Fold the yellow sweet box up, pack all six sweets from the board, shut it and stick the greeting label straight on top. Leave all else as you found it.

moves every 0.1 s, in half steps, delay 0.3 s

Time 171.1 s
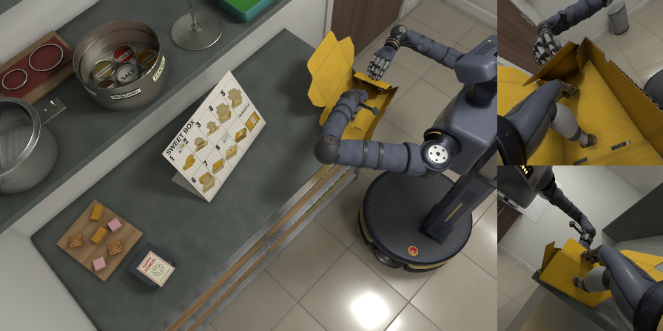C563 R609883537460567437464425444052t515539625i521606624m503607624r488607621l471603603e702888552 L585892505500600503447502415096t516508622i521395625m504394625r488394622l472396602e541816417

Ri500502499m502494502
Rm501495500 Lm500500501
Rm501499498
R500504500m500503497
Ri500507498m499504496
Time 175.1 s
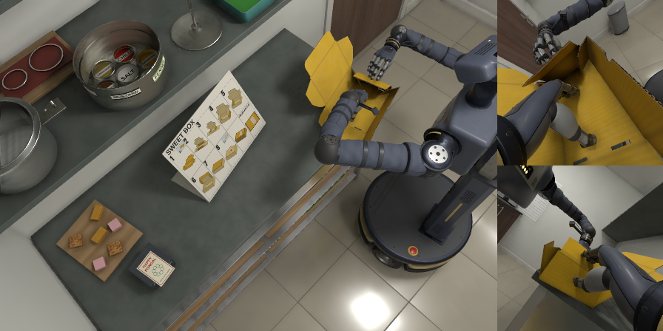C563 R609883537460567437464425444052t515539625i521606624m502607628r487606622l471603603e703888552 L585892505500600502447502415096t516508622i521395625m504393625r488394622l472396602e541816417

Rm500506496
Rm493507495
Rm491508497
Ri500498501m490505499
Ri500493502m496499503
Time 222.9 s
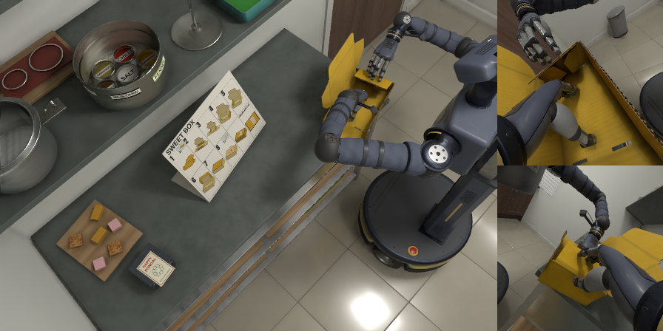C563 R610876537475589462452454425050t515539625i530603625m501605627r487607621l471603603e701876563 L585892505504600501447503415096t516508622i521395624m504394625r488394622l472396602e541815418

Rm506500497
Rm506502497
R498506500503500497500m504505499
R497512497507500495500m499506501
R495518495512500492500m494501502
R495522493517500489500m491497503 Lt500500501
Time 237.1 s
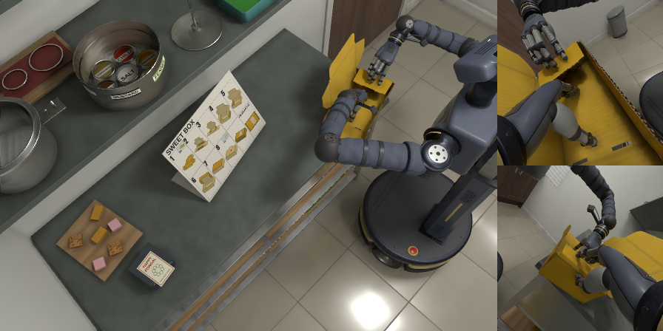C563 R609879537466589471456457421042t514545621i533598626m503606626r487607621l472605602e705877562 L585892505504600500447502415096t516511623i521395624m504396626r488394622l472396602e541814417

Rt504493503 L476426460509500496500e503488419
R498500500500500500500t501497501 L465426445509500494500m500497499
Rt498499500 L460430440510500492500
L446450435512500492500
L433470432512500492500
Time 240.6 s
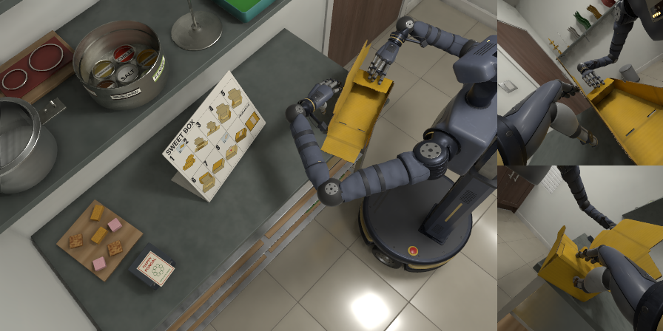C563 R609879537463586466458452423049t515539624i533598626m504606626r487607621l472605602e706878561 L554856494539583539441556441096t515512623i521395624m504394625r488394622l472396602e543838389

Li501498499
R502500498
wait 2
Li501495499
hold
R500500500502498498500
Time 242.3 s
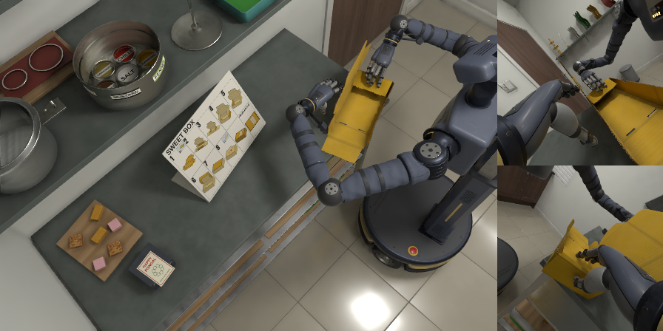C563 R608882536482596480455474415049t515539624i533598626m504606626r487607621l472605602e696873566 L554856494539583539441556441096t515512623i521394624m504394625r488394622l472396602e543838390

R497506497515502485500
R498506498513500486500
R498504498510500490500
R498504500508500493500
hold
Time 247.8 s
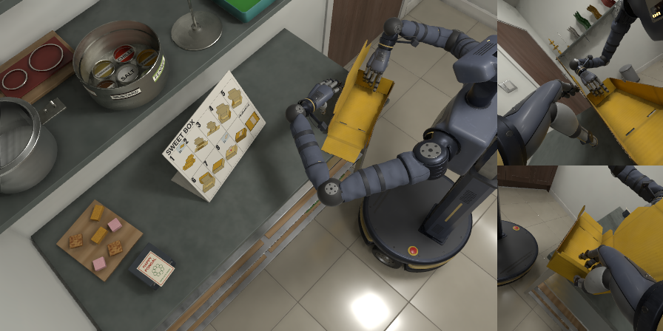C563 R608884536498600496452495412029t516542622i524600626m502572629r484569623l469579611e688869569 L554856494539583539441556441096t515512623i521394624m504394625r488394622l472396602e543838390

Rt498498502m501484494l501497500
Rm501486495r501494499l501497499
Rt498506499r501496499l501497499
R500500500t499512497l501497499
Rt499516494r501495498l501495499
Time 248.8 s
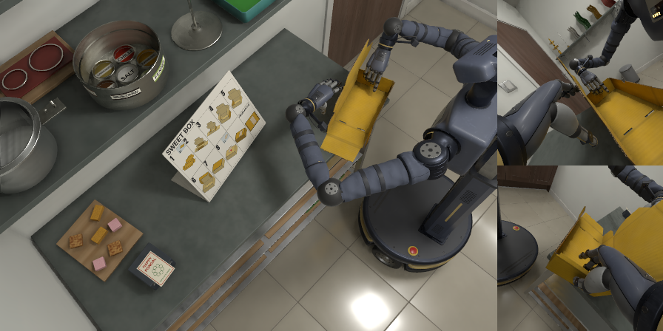C563 R608884536498600496452495412028t515539624i524601626m504562627r487561621l472569610e688869569 L554856494539583539441556441096t515512623i521394624m504394625r488394622l472396602e543838390

Rt501511496r501494498
Rt501514495r501493497
Rt500516494r501492497
hold
hold
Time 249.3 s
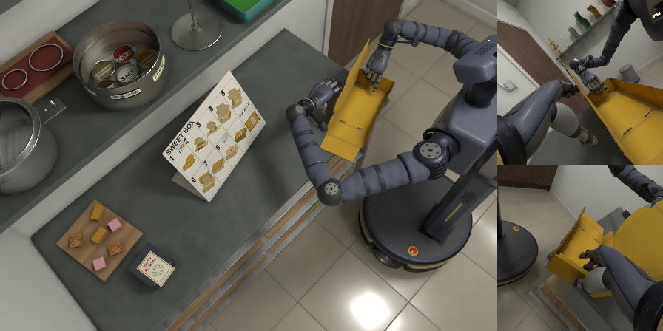C563 R608884536498600496452495412029t516537625i524601626m504561627r487559621l473567609e688869569 L554856494539583539441556441096t515512623i521395624m504394625r488394622l472396602e543838390

Rt499502500
Rt499503500 Li500501500
Rt499507499 Li500502501
Rt499514496 Li500504501
Rt500518494 Li501505502
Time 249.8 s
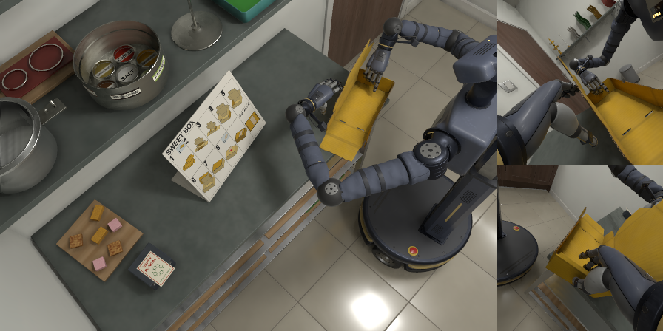C563 R608884536498600496452495412030t515535625i524601626m504559627r487558620l473567609e688869569 L554856494539583539441556441096t515512623i521395624m504394625r488394622l472396602e543838390

Rt500519493 Li501505501
hold
Li500503501
Rt500501500i499501500
Rt500502499i498502499 Li500503501
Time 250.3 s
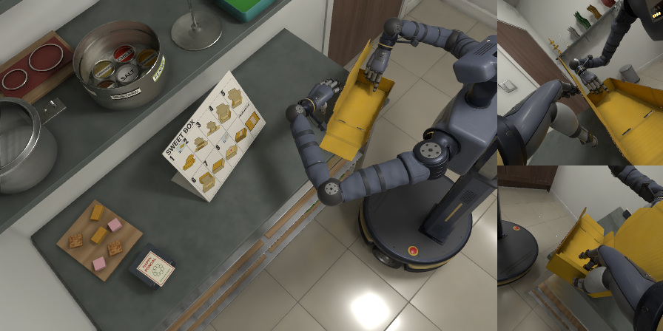C563 R608884536498600496452495412027t515538625i524601626m504560627r487558621l473567609e688869569 L554856494539583539441556441096t515512623i521401626m504394625r488394622l472396602e543838390

Rt500504498i498487503 Li500502500
Rt501510496i501483503
Rt501515495i501483502 Li500499500
Rt501519493i500482501 Li500501501
Rt501523491i499483499 Li500501500
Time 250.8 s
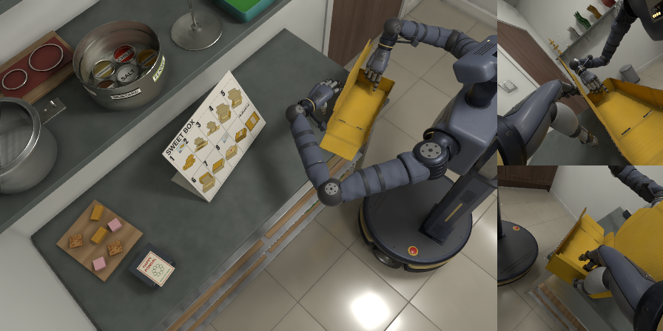C563 R608884536498600496452495412024t515535625i522589628m504558626r487557620l473567609e688869569 L554856494539583539441556441096t515512623i521403626m504394625r488394622l472396602e543838390

Rt501526489i499483498 Li500500499
Rt501528488i499486498 Li501497499
Rt501528488i499488497 Li501493498
Li501490497
Rt500496501i499492497 Li501489496
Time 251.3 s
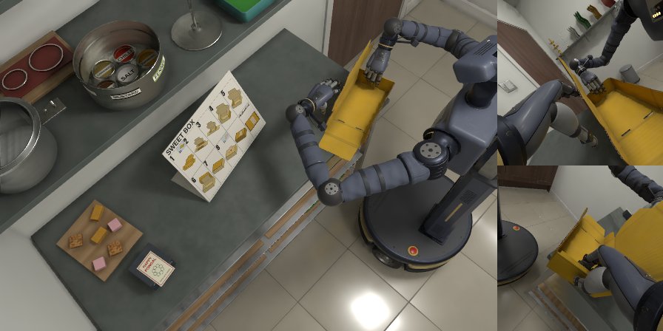C563 R608884536497600496452495412006t515541623i522563628m504561627r487559621l473567609e688869569 L554856494539583539441556441096t515512623i520406628m504394625r488394622l472396602e543838390

Rt500492502 Li501488496
Rt500491502 Li501489496
Rt500498500m500495498r501495498 Li501490496
Rt500507498i500497499m500494497 Li501494498
Rt500517496i500496499m500492496 Li500498499
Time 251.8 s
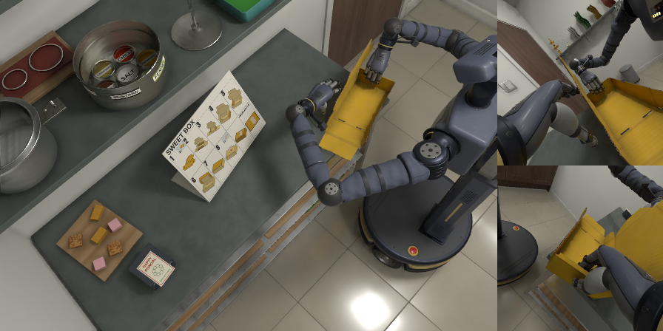C563 R608884536497600496452495412010t515532626i521557626m504556625r488555619l473567609e688869569 L554856494539583539441556441096t515512623i521397625m504394625r488394622l472396602e543838390

hold
Rt500512497i500496499
Rt501517495i500495498 Li500501501
Rt501522493
Rt502527490 L492500498
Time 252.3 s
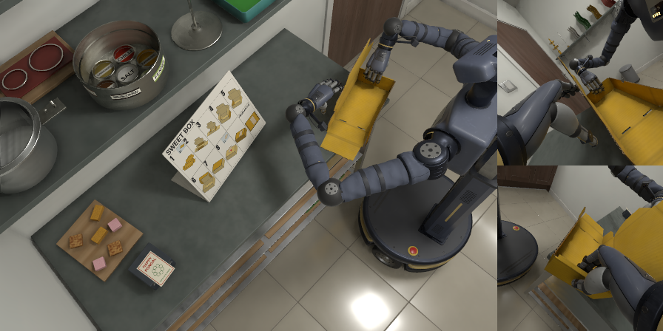C563 R608884536498600496452495412007t515533626i521555625m503554624r488554619l473567609e688869569 L554856494539583539441556441096t515512623i521393624m504394625r488394622l472396602e543838390

Rt502530488 L479502493
Rt502532486 L463504490
L447504489
R496500499 L443508482
R493500496 L444512474
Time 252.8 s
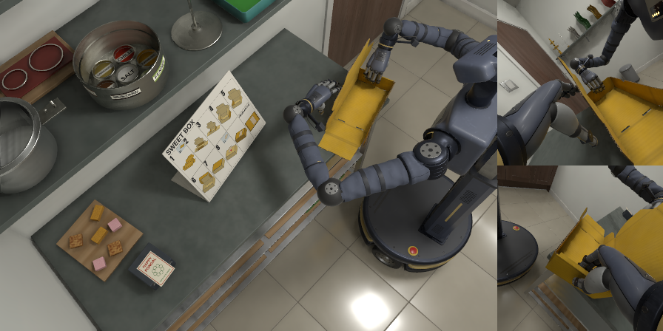C563 R608884536498600496452495412004t515538625i521557626m503556625r488555619l473567609e688869569 L550857493539583540441556441096t515512623i521394624m504394625r488394622l472396602e543838390

R488500491t499500500 L446518464
R483498486 L450522457e505518497
R477498485500498500500t498502499 L451524451
R477498485t498509497 L451526451
R477500485t497515495 L452526449
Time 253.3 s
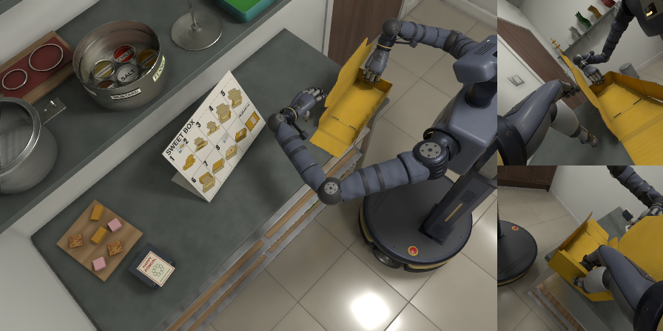C563 R605884534498600496452495412006t516534626i521556625m503554624r488553618l473567609e685870568 L535860485539583540441556442096t515512623i521395624m504394625r488394622l472396602e543841391

R478500487t498521492 L457526450500498500500
R479500485 L462532449500490498500
R479500483500498500500 L468538448500484498500e513502460
R477498483t500505499 L470540447500480500500
R479498485t500508499 L470540447502480500500e519514457
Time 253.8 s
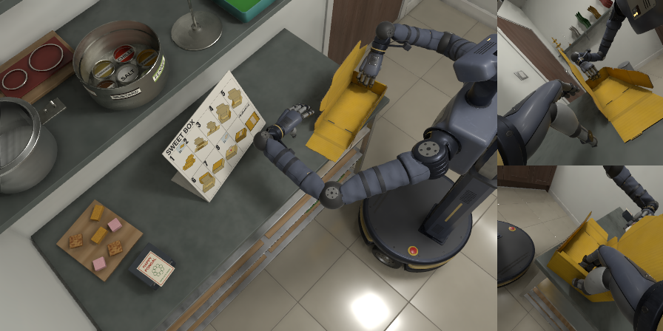C563 R598884530498600496453495412004t515536625i521556625m503554624r488552618l473567609e678870567 L522869471538582542445557439096t515512623i521395624m504394625r488394622l472396602e545844387

R482498488t500512498 L473534453502482500500
R486500491t500518496 L479528465500486500500
R491500496t500522494 L488516481500492500500
R496500499t499525491
L500500500
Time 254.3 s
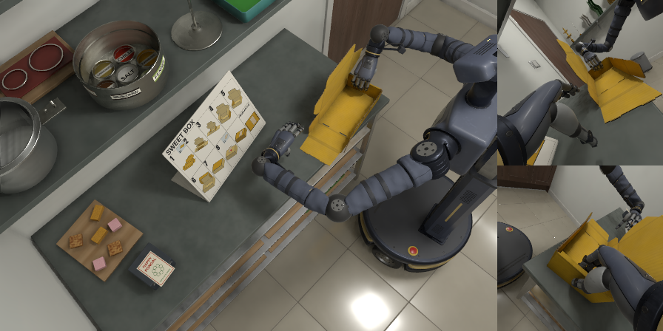C563 R593883527498600496454495412005t515535626i521556625m503553624r488552618l473567609e672870565 L515877460532582548454557432096t515512623i521395624m504394625r488394622l472396602e549846377

hold
L500500498
hold
hold
hold
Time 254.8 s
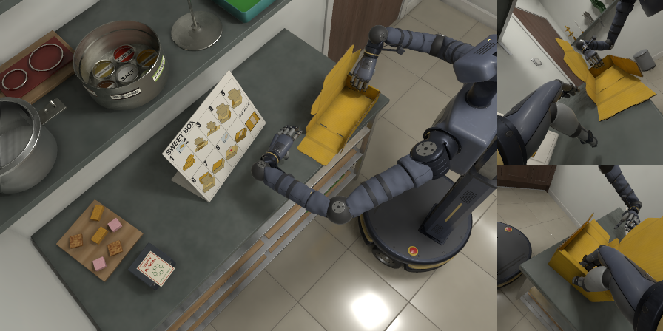C563 R593884527498600496454495412004t515538626i521558626m503555625r488553619l473567609e672870565 L514878459531582548455557432096t515512623i521395624m504394625r488394622l472396602e549846377

hold
L519488506499500504500t500496501i500509501m500505500r500505500l500503502
L541476511496502509500
L564462516495506515500t499494501m500505500r500505500l500504502
L579454521495506522500t499494500i500505500m500505500r500505500l500504502
L589454525495506522500t500495500i500505500m500505500r500505500
L592460528495506522500t500495500i500505500m500505500r500505500l500501500
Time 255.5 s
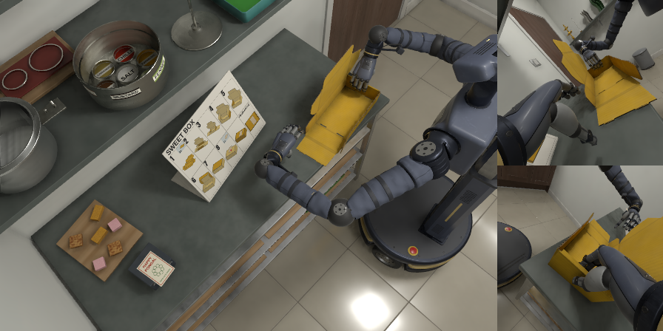C563 R593884527498600496454495412004t515538626i521558626m503555625r488553619l473567609e672870565 L520875460528584546452554431093t516508624i521403625m504398625r488398622l472398604e551843371

L597468535496506520500t500495500i500505500m500505500r500505500l500501500
L600478540496506518500t500495500i500505500m500505500r500505500
L601484542496506518500t500495500i500505500m500505500r500505500l500507503
L601484542496506518500t500495500i500505500m500505500r500505500l501515504
L601488546496506518500t500495500i500505500m500505500r500505500l501514503e482494527
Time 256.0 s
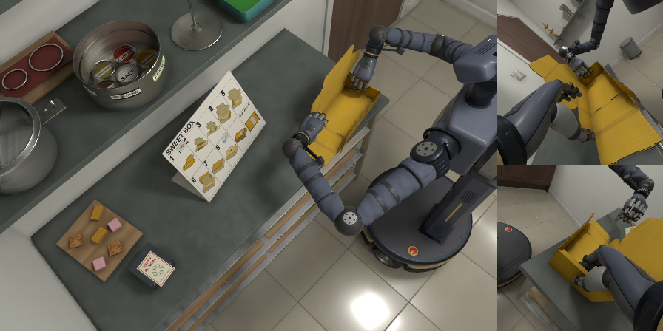C563 R593884527498600496454495412004t515538626i521558626m503555625r488553619l473567609e672870565 L544865468512590541438540432076t515499624i521411625m504406625r488406622l472402605e555837363

L597492553496506520500t500495500i500505500m500505500r500505500
L589498564496506520500t500495500i500505500m500505500r500505500l500506500
L581506572496506520500t500495500i500505500m500505500r500505500l500505500
L580510576496506520500t500495500i500505500m500505500r500505500l500505500
L582508577495506522500t500496500i500505500m500505500r500505500l500505500
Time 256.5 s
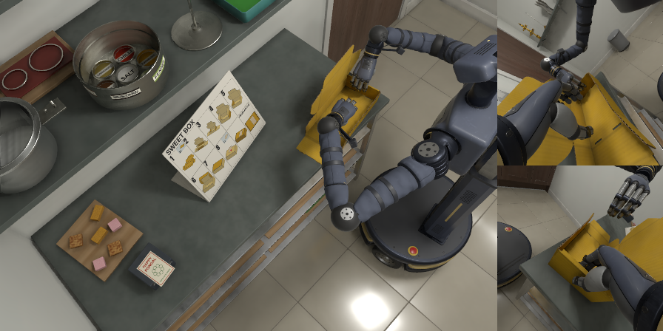C563 R593883527498600496454495412004t515538626i521558626m503555625r488553619l473567609e672870565 L572863482496593536428523434059t515491624i521420625m504415625r488415621l473419609e549837374

L582508575495506522500t500496500i500505500m500505500r500505500l500505500e471490635
L581510572496506520500t500496500i500505500m500505500r499505500l500505500
L565512567496504518500t500496500i500505500m500505500r499505500l500505500
L548514561497504514500t500496500i500505500m500505500r500505500l500505500
L533518554498504508500t500496500i500505500m500505500r500505500l500505500
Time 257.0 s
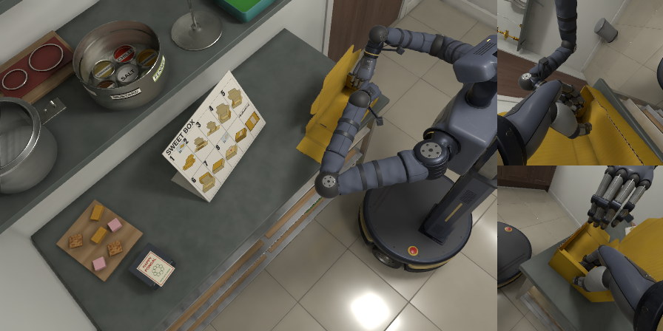C563 R593883527498600496454495412004t515538626i521558626m503555625r488553619l473567609e672870565 L591865500482593533422507438046t515485624i521427625m504422625r488422622l473426609e540836408

L523522548499502506500t500495500i500505500m500505500r500505500l500505500
L514520538t500495500i500505500m500505500r500505500l500505500
L509514526502500502500t500495500i500505500m500505500r500505500l500505500
L503508513t500495500i500505500m500505500r500505500l500505500
L501502504t500495500i500505500m500505500r500505500l500505500
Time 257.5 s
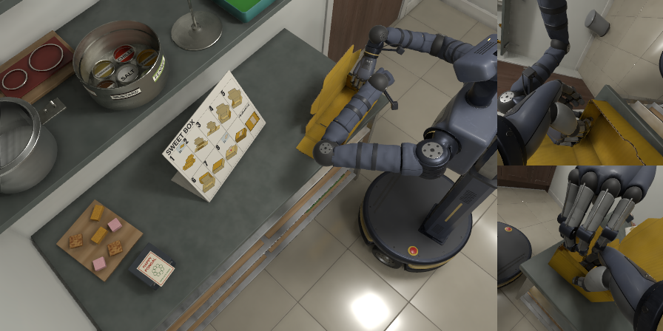C563 R593884527498600496454495412004t515538626i521558626m503555625r488553619l473567609e672870565 L602870515474591531420498440032t515479624i521435625m504430625r487430622l473434609e543837429

Lt500495500i500505500m500505500r500505500l500505500
Lt500495500i500505500m500505500r500505500l500505500
Lt500495500i500506500m500506500r500505500l500505500
Lt500495500i500506500m500506500r500505500l500504500
Lt500495500i500505500m500506500r500505500
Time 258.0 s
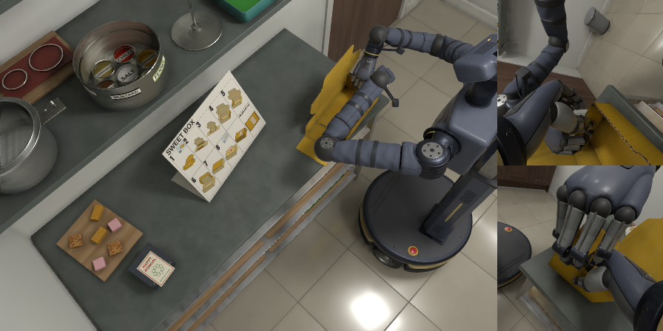C563 R593884527498600496454495412004t515538626i521558626m503555625r488553619l473567609e672870565 L603871518473591532420497440016t515471624i521442626m504438626r487438622l473442609e543838431

L500500498t500495500m500506500r500505500
Lt500495500m500505500r500505500
L500502500t500495500r500504500
L500506500t499494500
L500510500t500495498i500503499m500502499
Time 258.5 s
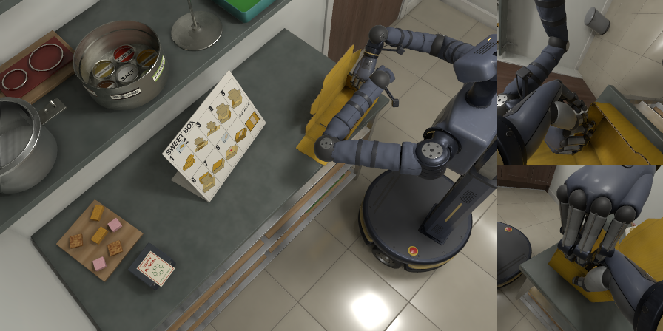C563 R593884527498600496454495412004t515538626i521558626m503555625r488553619l473567609e672870565 L603871518473591532420498440000t515464625i521449626m504447626r487446622l473447609e543838431

L498512498t501487495i499507497m500504498
L498514498t503479491i499512495m500506497
L498514500t506463478i498522488m501510494
L498516500t506464479
R500500500500498500500 L496520499
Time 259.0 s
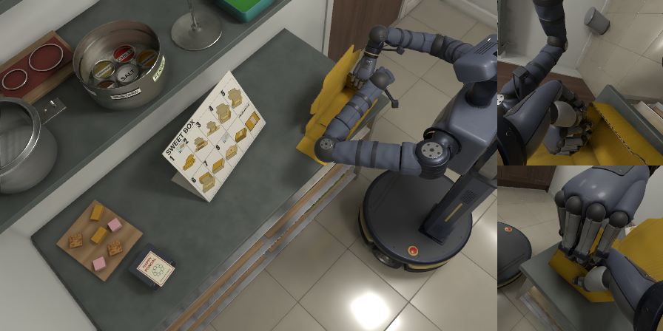C563 R593884527498600496454495412004t515538626i521558626m503555625r488553619l473567609e672870565 L603873518474591532420498440000t515458624i521449626m504451625r487449622l473447609e543840430

Lt506468480
R500498500 Li498522489
L497514497t505470482i497524488m498510495r500504500l500504500
Lt505469482i497525488
Lt506469481i497526487m500511494
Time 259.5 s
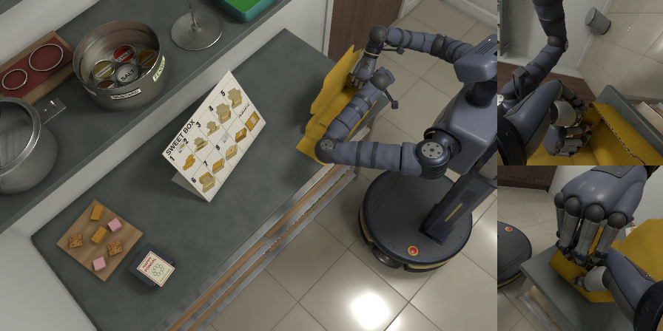C563 R593884527498600496454495411004t515538626i521559626m503555625r488553619l473567609e672870565 L603874518474591533420499440000t515454622i521449626m507451625r487449622l473447609e543840430

L493516494m502509495
L491516492
L490516490
L490518488
hold
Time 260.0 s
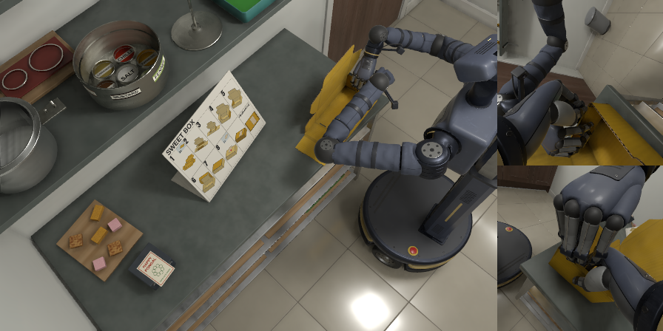C563 R593884527498600496454495411004t515539626i521559626m503555625r488553619l473567609e672870565 L603874518474591533420499440000t515452622i522449626m506452625r487453622l473451609e543840430

Rt499500498
Rt499500497
Rt499501496
Rt498506496
Rt498510497 L496510491
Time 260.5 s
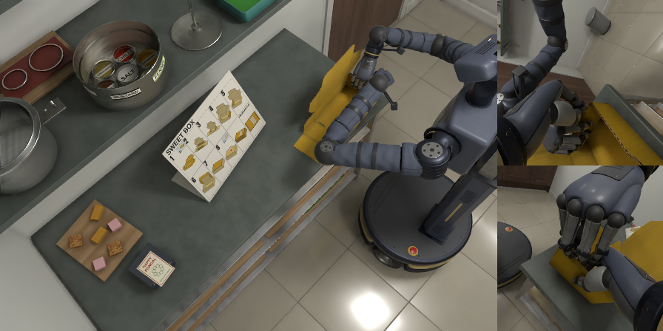C563 R593884526498600495454495411005t516537625i521559626m503555625r488553618l473567609e672870565 L602874517474591533420499440000t516453622i522448626m507452625r487453622l473451609e543840429

Rt498513498 L501502486
Rt501512498 L511494476499500504500
Rt500511498 L522490466503498505500e496488491
Rt499511497i499490497 L530496453509496506500i497523488m498508495r500496500l500497500
Rt498511497 L536508446511496506500l500496500
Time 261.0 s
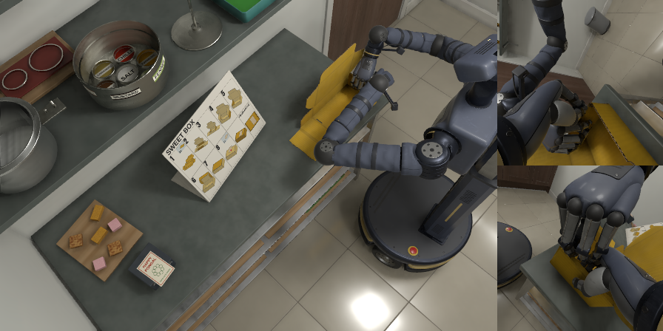C563 R593884526498600495454495411005t516537624i521559626m503553624r488551618l473567609e672870565 L603873515473591532420498440000t516453622i522448626m507452625r487453622l473451609e543840428

L530526455509498504500
Rt497512496i500491497 L519538469m497508495
L511548478
L506552483
L500540492t504482491i498516493m501505498
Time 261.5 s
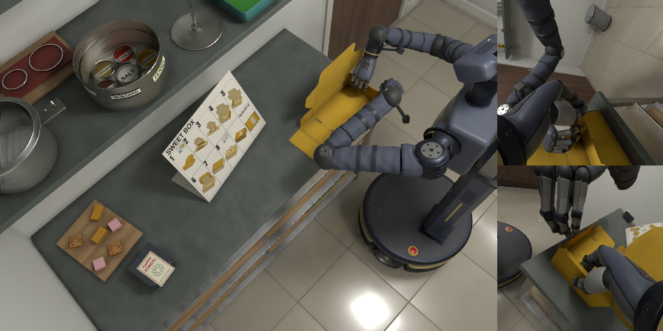C563 R593883527498600496454495411005t515536625i521558626m503553624r488551618l473567609e672870565 L610877503469587538422499438000t515452622i522448626m506452624r487449622l473447609e543844423

L494520501t504484492i498515494m502504498
L486504509i497514494
L485496511500498500500t506472483i497521489m501508495
L486494509i501524488m501508495
L488496508t507471482i500524488
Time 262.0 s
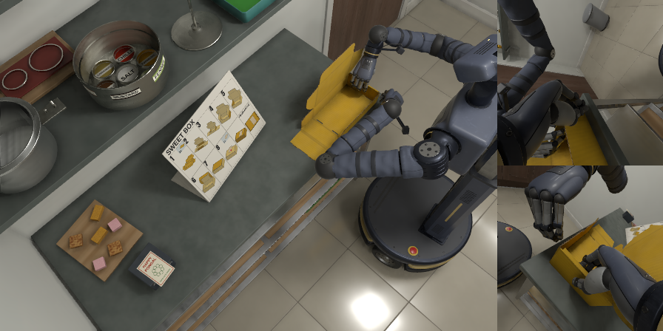C563 R593883527498600496454495411005t515537625i522558626m503553624r488551618l473567609e672870565 L610885502469587538422499438000t513452622i520447626m504452625r487449622l473447609e544850419

hold
L495498505
Lm501509495
hold
R502502498
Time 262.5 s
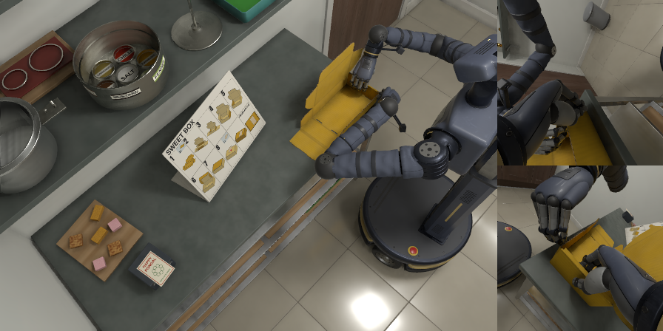C563 R593883527498600496454495411005t515536625i522558626m503553624r488551618l473567609e672870565 L607884503469587538422499437000t514450621i521449625m504451624r487449622l477447609e543848419

R502506498500502500500
R502512498500504498500
R502520498500506498500
R500528498501508496500
R500536498503508497500t501512496
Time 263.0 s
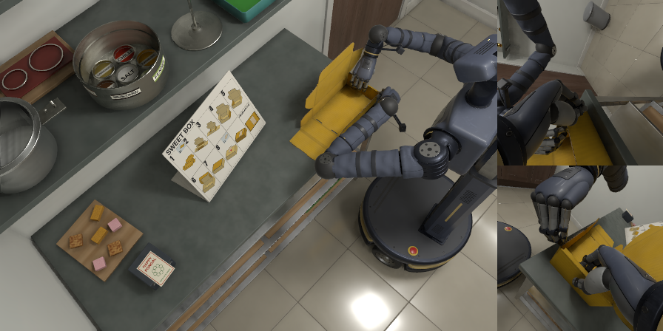C563 R593883527497600496453495412005t515536625i522558626m503553624r488551618l473567609e672870565 L607884503468587538422499437000t513450621i521449625m503451624r487449622l477447609e543849419

R500538500503508497500t502512496
R500536500503510497500t502513496
R500536500501510496500
R502532500501508496500t500513496i499494498
R502526500501506496500t499513496
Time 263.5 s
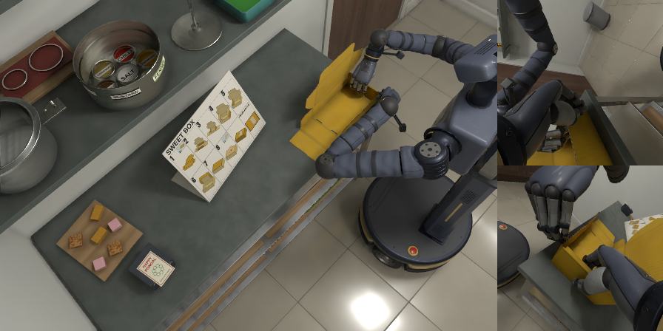C563 R593888526499600498447498416004t516536625i522557626m503553623r488551618l473567609e674872564 L608884503469587538422499437000t513450621i521449625m503451624r487449622l477448609e543849419

Rt498513496
R500516502t500513496
R500516502500500498500
Rt500513496
Rt499513496
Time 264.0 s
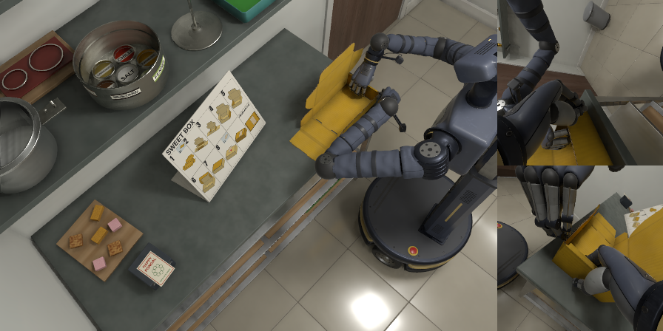C563 R593892526500600499442499418004t516535625i521556625m503553623r488551618l473567609e675873564 L608884503468587538422499437000t513450621i521449625m503451624r487449622l477448609e543849419

L494500507
Rt498513496 L492500510
L491502512
L491502514
L491502512500500500500
L491502512
hold
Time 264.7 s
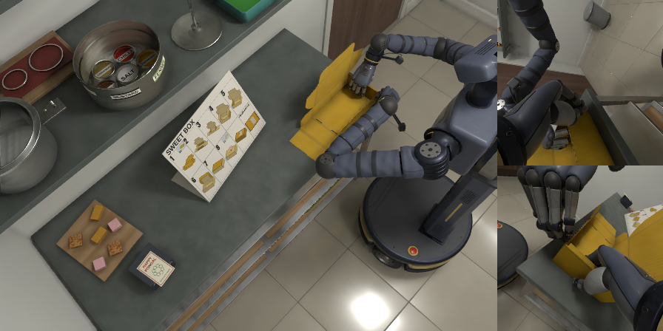C563 R593892526500600499442499418004t515535625i521556625m503553623r488551618l473567609e675873564 L607884505468587538422499437000t513450621i521449625m503451624r487449622l478449608e543848420

R502516502 L494502509
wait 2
L497496503
L502490498
L509480494498502500500
L512472492495502497500
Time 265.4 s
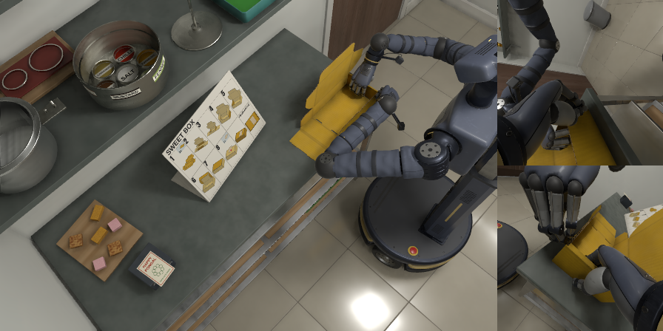C563 R593892526500600499442499419004t515535625i521556625m503553623r488551618l473567609e675873564 L607884505468587539422499437000t513450621i521449625m503451624r488450621l478450608e543848420

L504460501491504496500
L495452513487506493500
L484460527487506493500
R500516502 L473476539489506494500
L466486546491506494500
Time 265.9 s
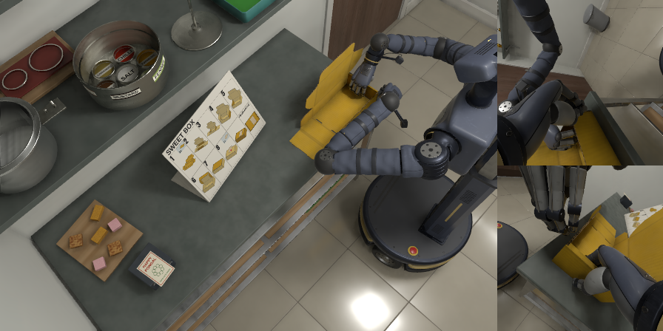C563 R593892526500600499442499419004t515535625i521556625m503553623r488551618l473567609e675873564 L608877505471589535421498439000t513450621i521449625m503451624r487449622l473447609e542841424

L466492546491504494500
L469496538493502496500
L477498530495502497500e501488515
L486498517
hold
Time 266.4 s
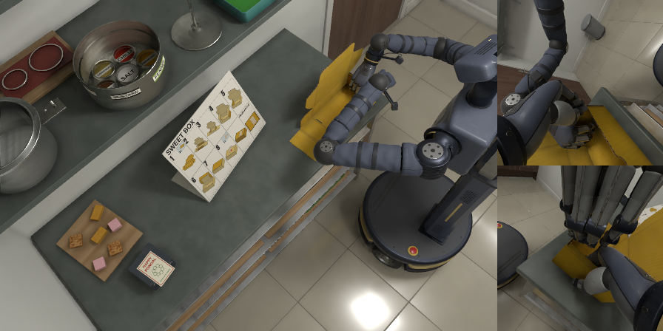C563 R593892526500600499442499419004t515535625i521556625m503553623r488551618l473567609e675873564 L601871515477593528418497443000t513450621i521449625m503451624r487449622l473447609e543837429

hold
Lr501505498
L495504503500500502500
L497506503501504504500
L498506502504508509500
L500506498505512515500
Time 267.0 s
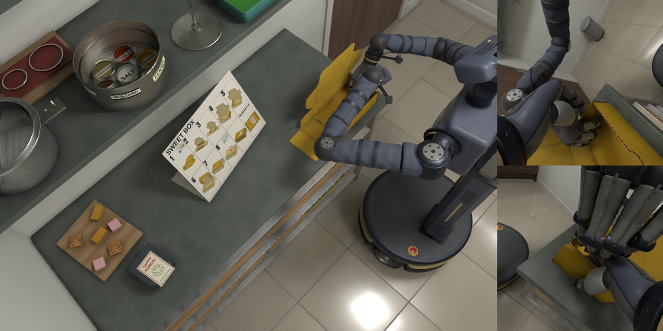C563 R593892526501600498442499419004t515535625i521556625m503553623r488551618l473567609e674874564 L600871517478594527417497444000t513450621i521449625m503451624r488450621l477449608e543835430

L503506497506516520500
L505506497508518522500
L505506497508518520500
L505508497508516518500
L503508497507514514500
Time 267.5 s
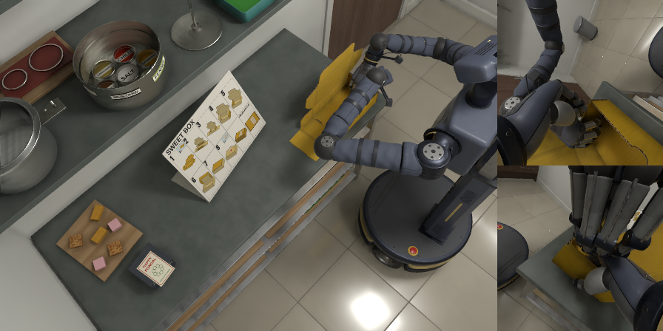C563 R593892526501600498442499419004t515535625i521556625m503553623r488551618l473567609e675874564 L600871517470589534412488453000t513450621i521449625m503451624r488454620l473447609e543834431

L500512498
L498514500500502502500
L498516502
L498516502
R502516502 L498516502
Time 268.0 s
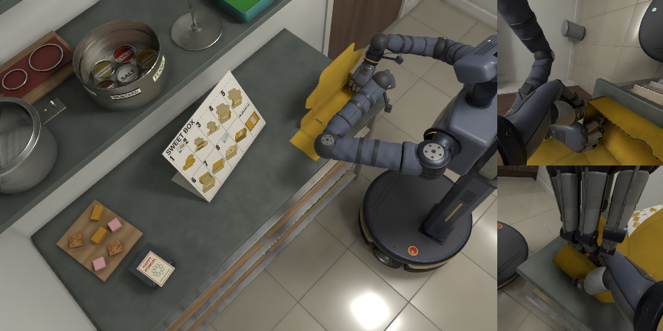C563 R593892526500600499442499419004t515535625i521556625m503553623r488551618l473567609e675874564 L601873516464583543410480462000t513450621i521450625m503451624r488454620l473447609e543834431

L499514504i498519490
L499512504
hold
Lt506477487m502509496l500504500
Rt501513496 Lt506481490i498516493m502508497
